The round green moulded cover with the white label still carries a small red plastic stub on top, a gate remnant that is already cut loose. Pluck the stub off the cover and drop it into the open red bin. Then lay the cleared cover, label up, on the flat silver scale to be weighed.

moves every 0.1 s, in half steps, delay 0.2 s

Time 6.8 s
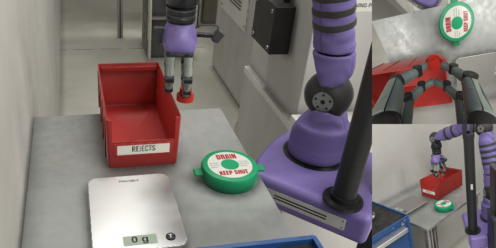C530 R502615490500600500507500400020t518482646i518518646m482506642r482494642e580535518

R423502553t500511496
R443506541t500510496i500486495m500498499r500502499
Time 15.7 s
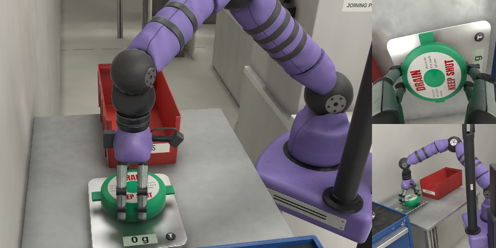C530 R487647437501600500507499400111t519437648i518564647m482563648r482437649e531562504

Rt500499500i500501500
R500502500500500500500t500499501i500501501m500501501r500499501
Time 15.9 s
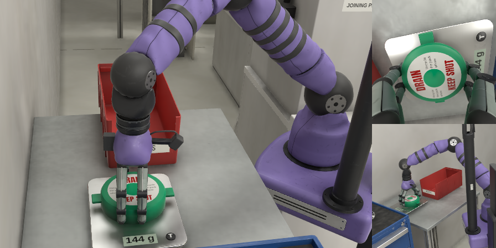C530 R487648437501600500507500400112t519436647i518564647m482564648r482437648e530563504

Rt500499501i500502501m500501501r500498501
Rt500494500i500505500m500504500r500496500
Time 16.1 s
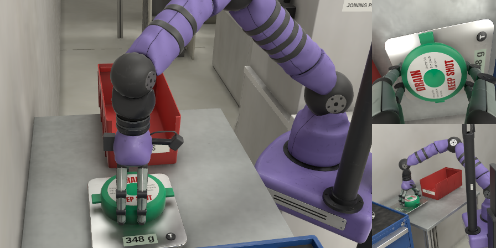C530 R487649437500600500507500400116t519434647i518566647m482566648r482435648e530563504

Rt500493499i500506499m500505499r500494499
Rt499494498i500505499m500506498r500494498
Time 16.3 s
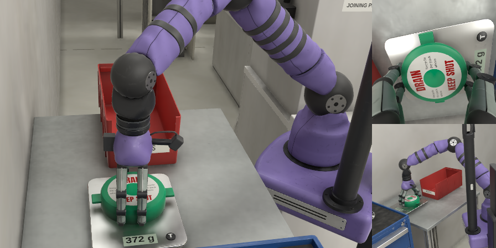C530 R487649437500600500507500400119t519432648i518568648m482567648r482433649e530563504

Rt500498500m500504499
R502494501i500501500
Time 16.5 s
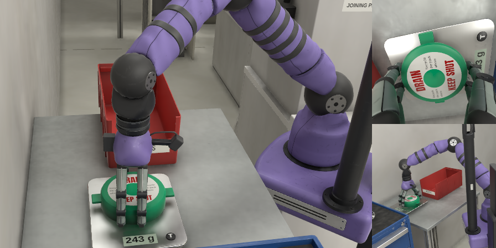C530 R487649437500600500507500400126t519428647i518572647m482570648r482430648e530563504

R502484501t500501500
R500470500
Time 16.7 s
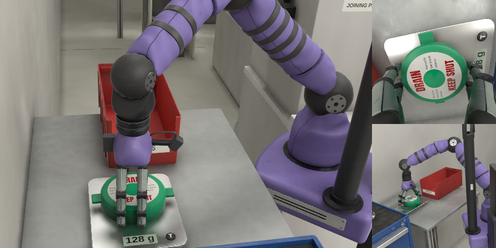C530 R487649437500600500507500400126t518425646i518574646m482574647r482427647e530563504

R498458499
R502442501
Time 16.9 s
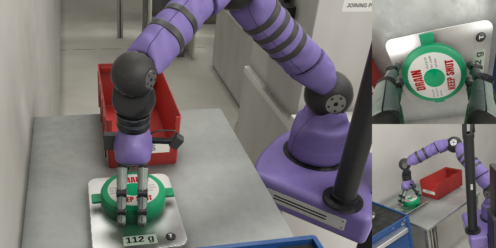C530 R487647437501600500507500400126t519426647i518574647m482575647r482426647e531562504

R507426505
R516420510
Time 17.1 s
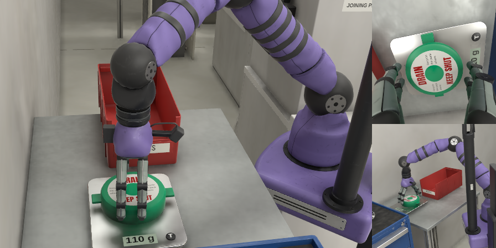C530 R487643437500600500507500400126t519426646i518574647m482574647r482426647e532561504

R524428517
R525444520
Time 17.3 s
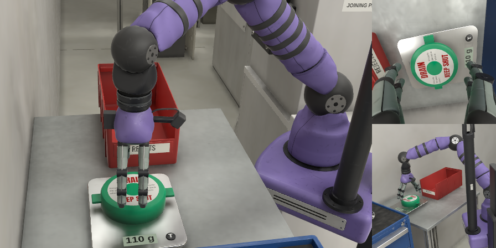C530 R487635438500600500507500400126t519426646i518574647m482574647r482426647e534559505

R521464514
R512480509
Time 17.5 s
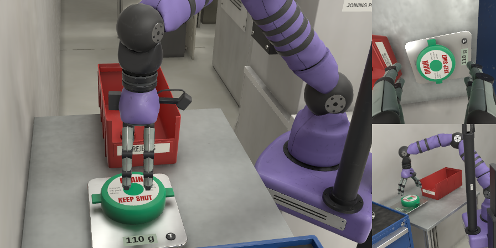C530 R490627439500600500507500400126t519426646i518574647m482574647r482426647e538555507

hold
hold
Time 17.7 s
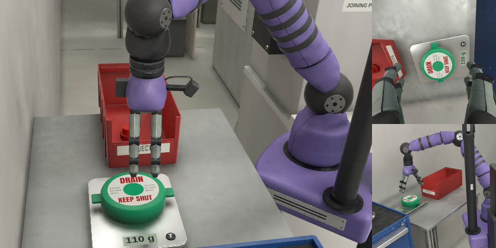C530 R492622441500600500507500400126t519426646i518574647m482574647r482426647e541552508

hold
hold
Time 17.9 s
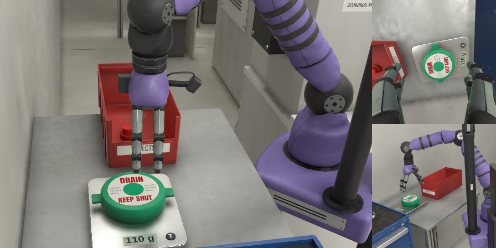C530 R493621442500600500507500400126t519426646i518574647m482574647r482426647e542552508

hold
hold
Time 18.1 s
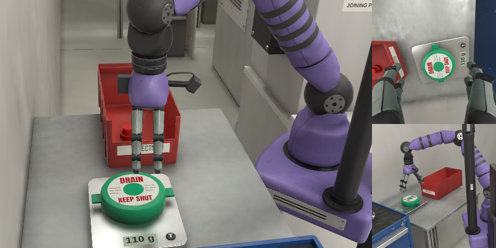C530 R493621442501600500507500400126t519426646i518574647m482574647r482426647e542552508

hold
hold
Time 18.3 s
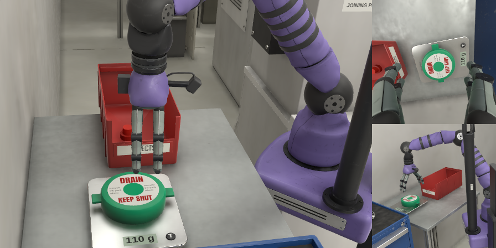C530 R493621442501600500507500400126t519426646i518574647m482574647r482426647e542552508

hold
hold
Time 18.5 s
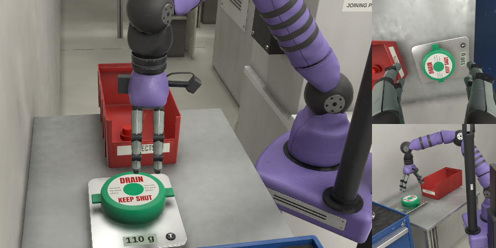C530 R493621442501600500507500400126t519426646i518574647m482574647r482426647e542552508

hold
hold
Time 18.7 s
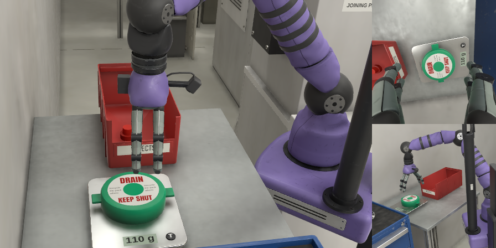C530 R493621442501600500507500400126t519426646i518574647m482574647r482426647e542552508

done
